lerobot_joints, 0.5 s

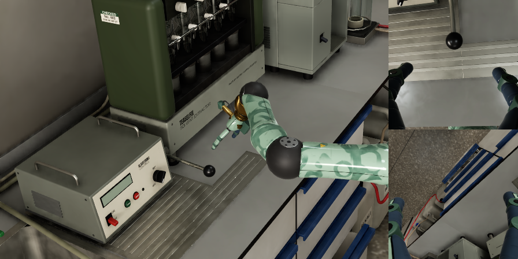R joints 151 -4 -117 50 151 -108 -40, 356 47 1306, 0 0 -100, 0 100 0, 83, tips 0 -50 96, 0 49 97. L joints 121 80 -115 87 -111 76 -45, 417 498 1050, 32 39 -86, 61 -78 -12, 70, tips 0 41 96, 0 -40 97. Torso joints 399. Camera -935 768 1954, 84 -12 -53, -19 -98 -8
{"right_j1.pos": 150.6, "right_j2.pos": -4.1, "right_j3.pos": -116.6, "right_j4.pos": 50.3, "right_j5.pos": 150.9, "right_j6.pos": -107.6, "right_j7.pos": -39.9, "right_grip.pos": 100, "right_thumb_x.pos": 0.0, "right_thumb_y.pos": -49.5, "right_thumb_z.pos": 96.4, "right_index_x.pos": 0.0, "right_index_y.pos": 49.0, "right_index_z.pos": 96.9, "left_j1.pos": 121.2, "left_j2.pos": 79.6, "left_j3.pos": -114.7, "left_j4.pos": 86.9, "left_j5.pos": -111.3, "left_j6.pos": 76.0, "left_j7.pos": -45.0, "left_grip.pos": 84, "left_thumb_x.pos": 0.0, "left_thumb_y.pos": 40.6, "left_thumb_z.pos": 96.5, "left_index_x.pos": 0.0, "left_index_y.pos": -40.2, "left_index_z.pos": 96.8, "t1.pos": 398.9}

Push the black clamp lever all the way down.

{"done": true}
